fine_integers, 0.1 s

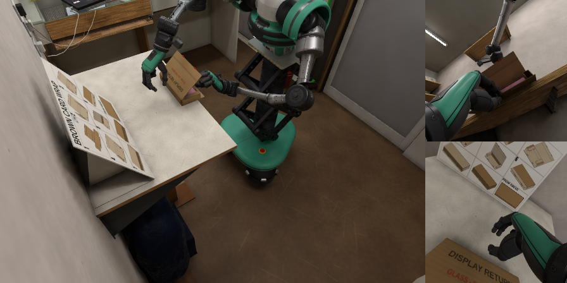R 669 78 1007, -8 13 -99, 100 5 -7, 29, tips 15 25 124, 24 69 125, 6 69 125, -10 40 66, -21 39 60. L 525 76 952, 100 -7 -7, -7 -1 -100, 0, tips 15 -42 124, 23 -53 126, 5 -53 125, -10 -43 56, -22 -41 51. Base. Camera 934 932 1694, -33 -55 -77, -86 52 -1
66881,7810,100740,-20672,-21687,-632,2878,1492,2505,12406,2361,6890,12505,611,6876,12507,-967,4016,6623,-2123,3932,5970,52531,7608,95155,-12394,12987,-12367,0,1454,-4192,12387,2332,-5255,12580,505,-5345,12505,-981,-4300,5608,-2176,-4139,5075,0,0,0

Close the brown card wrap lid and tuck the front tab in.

66773,7853,100796,-20669,-21687,-640,2939,1470,2477,12410,2372,6903,12507,609,6891,12513,-1008,4016,6601,-2100,3934,6000,52544,7631,95143,-12403,12996,-12341,0,1974,-7271,10718,1911,-3431,11735,500,-4420,12066,-998,-4285,5598,-2103,-4057,5120,-12,2,3
